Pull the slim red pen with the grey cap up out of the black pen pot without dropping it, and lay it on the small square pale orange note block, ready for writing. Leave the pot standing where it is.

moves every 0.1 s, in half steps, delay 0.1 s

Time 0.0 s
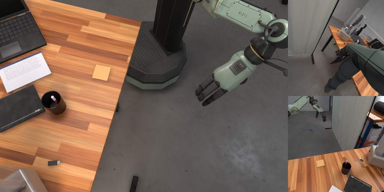C569 R579677321500600500415500448115t519487648i527625649m505626650r484626645e564646413

hold
Rm500498500
Ri497500500m500477498r500488501
Ri495500500m501448482r500451492
Ri493500499m502435455r502429465
Rm502452449r503439437
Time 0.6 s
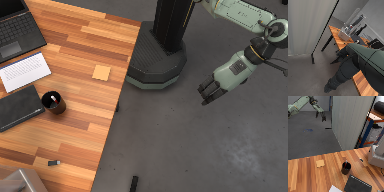C569 R579677321500600500415500448100t519487648i524624649m506587641r483594644e564646413

Rm502478463r503470444
Rm501495485
Rm501498492r500500491
Ri500502499m500500494
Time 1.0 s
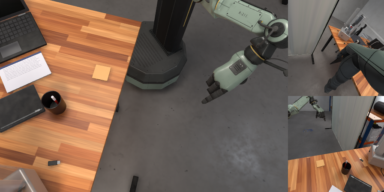C569 R579677321500600500415500448081t520487647i520621650m508553595r486548582e564646413

R492500501t500501500i500501499
R479500503t500501500r500500499
R454502509496502499500t500503501i500502499
R427502513493504496500t500504501i500504499
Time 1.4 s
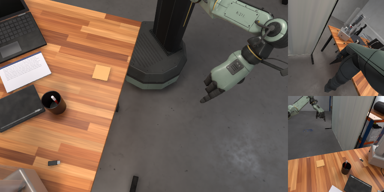C569 R575677321500600499415500448078t520488648i520617651m508553590r486548580e563647413

R408506517490506497500t500506501i500501499
R398508520485506496500t500507502i500501500
R396510523484508494500t500515502i500488502m500500497r500500497
R396510523484510494500t500502500i499500500m500499500r500500501
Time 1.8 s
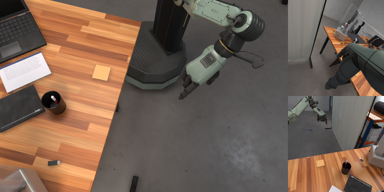C569 R555678324503599490412498452072t520495649i520618651m508553590r486548580e552659419

R396510523483508496500t500500499i500500499m500500501r500500501
R396512523483508496500t499496498i499508497
R397512524484510494500t500500499i500501498
R397512524484510494500t500503500i500498498
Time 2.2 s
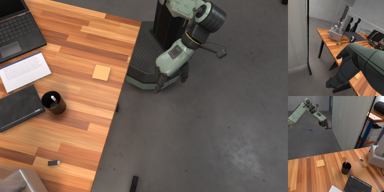C569 R532681329507597476409496458065t519498649i520612652m508553590r486548580e539670430

R397514524483508496500t500504500i500497498
R397514524483508496500t500504500i500501499
R396514526483510496500t500504500i500498500
R396516526484510494500t500504500i500495500
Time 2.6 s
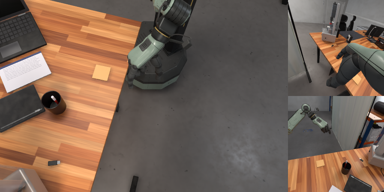C569 R509683333509593464407495464060t520502649i520611650m508553590r486548580e528677441

R397518524484510494500t500504500i500496500
R398516523481510495500t500504500i500496500
R397518521481508495500t500504500i500496500
R395518520483508496500t500504500i500495500
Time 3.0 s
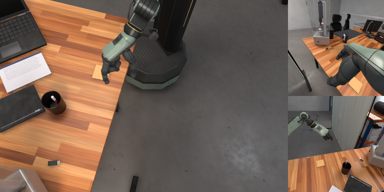C569 R486687338511587451404496471053t520507649i520605650m508553590r486548580e521682451

R397518519483510496500t500506500i500496500
R397520519483510496500t500504500i500496500
R398522517483510496500t500506500i500496500
R399524515483510496500t500504500i500495500
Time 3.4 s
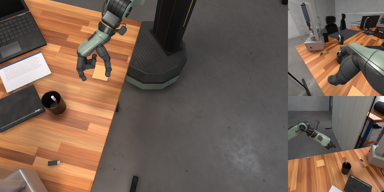C569 R463691341511579440403497478045t520512649i520600650m508553590r486548580e515683459

R397524511481510495500t500504500i500495500
R397526506481510495500t500504500i500495500
R403528498483510496500t500504500i500495500
R410530490485508496500t500504500
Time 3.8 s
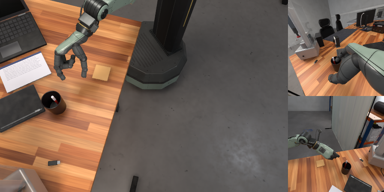C569 R441696343510570429401499485037t520517649i520594650m508553590r486548580e510683461

R425530485490506497500t500501500i500497500
R444526480493506499500t500508499i500491499m500500498r500500498
R464520478t500501500i500499500m500500499r500500499
R481512482t500503500i500498500
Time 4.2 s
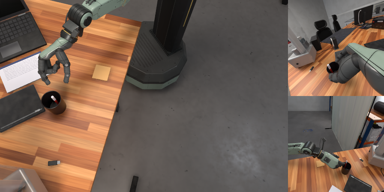C569 R426702339509564424401500489029t520522649i520587650m508553589r486548579e503681457

R492506488t500498500i500504500m500500501r500500501
hold
hold
R500498500
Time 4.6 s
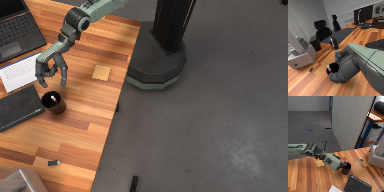C569 R424703337508564424401500489031t520522648i520590650m508553589r486548580e501680455

Rt500501500
R497504497t500504500i499497500
R492510494t500508500i500493500
R490518481t500510500i500490500
R492528465t500510500i501489500
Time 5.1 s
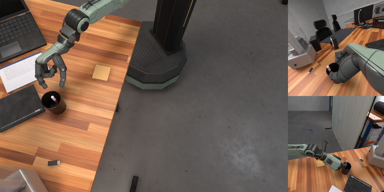C569 R423704336508564424401500489024t520527648i520587650m508552589r486548580e501679454

R499530460t500503500i500497500r500500499
R503524461t500498500r500500501
R503516471t499500500i500499500r500500501
R501508483t500503500i500496500r500500501
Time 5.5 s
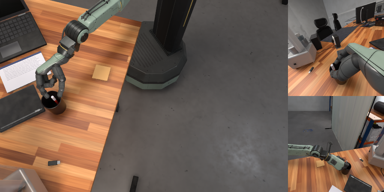C569 R423710328508564424401500489017t520531648i520581650m508553589r486548580e498677448

R502506491
Rt500504500i500495500
Rt500504500i501496500
Ri501495500
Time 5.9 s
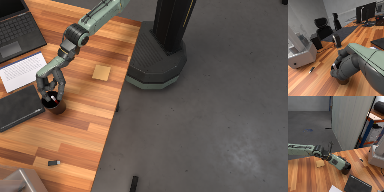C569 R423711326508564424401500489010t520535649i521576650m508553589r486548580e497676446

Rt500504500i501495500
Rt500504500i500496500
Rt500504500i500496500
Rt500504500i500497500
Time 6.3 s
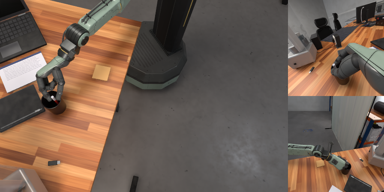C569 R423711326508564424401500489003t520540649i522571650m508553589r486548580e497676446

Rt500504500
Rt500504499i501495499m500500499r500500499
Rt501509497i502490496m500500496r500500496
Rt501513495i502485494
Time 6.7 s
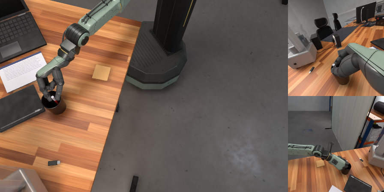C569 R423711326508564424401500489000t520543649i522569650m508553589r486548580e497676446

Rt501512496i502488495m500500496r500500496
Rt501513496i502488496m500500496r500500497
Rt502513496m500500496r500500497
R500494500m500500496r500500497
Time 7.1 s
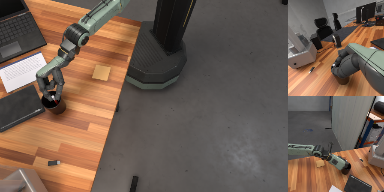C569 R423711326508564424401500489000t519543648i522568649m508553584r486548575e497676446

R500486500i502487495m500500496r500501497
R500470500
R500446500m500500497r500501497
R500422500m500500497r500501497
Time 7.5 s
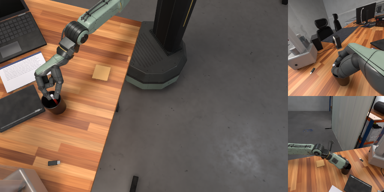C569 R423706326508564424401500489000t519543648i522567649m508553579r486549572e497676446

R498408499
R511410506502498501500m500501498r500501498
R532422518506494505500
R547450528514488511500
